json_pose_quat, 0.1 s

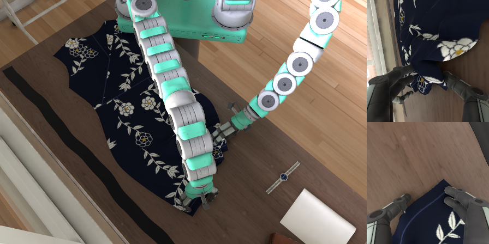R 860 146 780, 26 9 -96, 41 -91 3, 66, tips 0 -42 145, 12 41 147, -12 41 147. L 624 199 804, 46 -61 -65, -39 51 -76, 55, tips 0 37 145, 12 -36 146, -12 -35 146. Camera 1065 94 1878, -42 -3 -91, -11 99 2
{"right": {"position": [0.860, 0.146, 0.780], "rotation": [0.015, -0.968, -0.211, -0.136], "gripper": 0.066, "thumb": [0.000, -0.042, 0.145], "index": [0.012, 0.041, 0.147], "middle": [-0.012, 0.041, 0.147]}, "left": {"position": [0.624, 0.199, 0.804], "rotation": [0.132, -0.289, 0.860, -0.400], "gripper": 0.055, "thumb": [0.000, 0.037, 0.145], "index": [0.012, -0.036, 0.146], "middle": [-0.012, -0.035, 0.146]}}

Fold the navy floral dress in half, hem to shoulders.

{"right": {"position": [0.860, 0.145, 0.778], "rotation": [0.019, -0.968, -0.210, -0.136], "gripper": 0.067, "middle": [-0.012, 0.042, 0.148]}, "left": {"position": [0.632, 0.191, 0.810], "rotation": [0.116, -0.255, 0.870, -0.405], "gripper": 0.056, "middle": [-0.012, -0.036, 0.146]}}
